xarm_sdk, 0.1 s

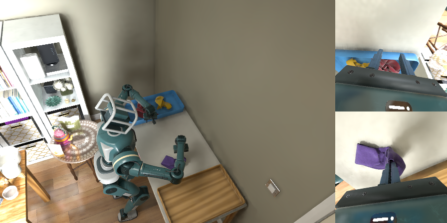R 479 -130 877, 6 -1 -100, 97 -22 6, 4. L 353 258 912, 4 25 -97, -99 17 0, 46. Base. Camera -39 -993 2451, 28 62 -73, 93 -36 4
right.set_servo_cartesian([478.6, -129.5, 877.1, 176.5, 0.0, 77.2])
right.set_gripper_position(29)
left.set_servo_cartesian([353.0, 257.5, 912.1, -179.9, 14.9, -99.7])
left.set_gripper_position(357)
base.move(0.0, 0.0, 0.0)

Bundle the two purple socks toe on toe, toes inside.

right.set_servo_cartesian([459.4, -122.3, 874.4, 173.5, -0.1, 72.7])
right.set_gripper_position(0)
